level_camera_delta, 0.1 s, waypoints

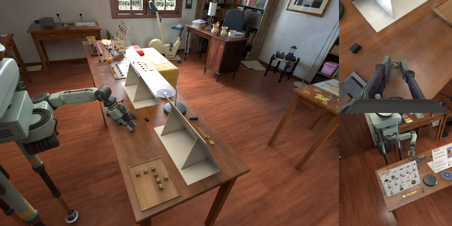R -186 708 786, 56 82 -13, -23 0 -97, 24. Base. Camera 746, 4 60 80, 100 -6 0

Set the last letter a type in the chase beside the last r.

R502497499505500521500 B500500500
